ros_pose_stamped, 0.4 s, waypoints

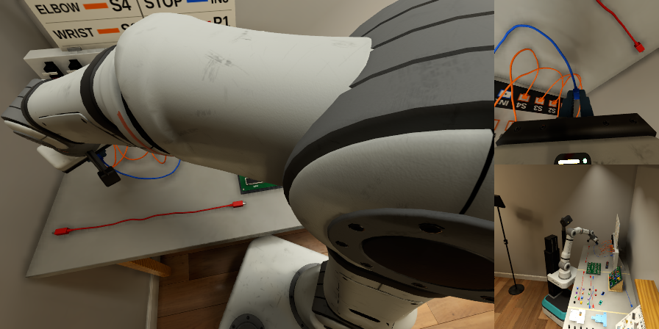R 124 594 130, 17 51 -84, -95 32 0, 11. Base. Head 21 56. Camera -10 175 498, 52 20 -83, 36 -93 0
pose: {position: {x: 0.1243, y: 0.5945, z: 0.1295}, orientation: {x: -0.559, y: 0.779, z: 0.166, w: 0.229}}
gripper: {position: 0.0109}
base: {forward: 0.0000, left: 0.0000, turn_left: 0.000}
head: {pan: 0.365, tilt: 0.976}

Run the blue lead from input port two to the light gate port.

pose: {position: {x: 0.1960, y: 0.6255, z: 0.1633}, orientation: {x: -0.364, y: 0.887, z: 0.111, w: 0.262}}
gripper: {position: 0.0000}
base: {forward: 0.0001, left: 0.0001, turn_left: 0.000}
head: {pan: 0.364, tilt: 0.976}
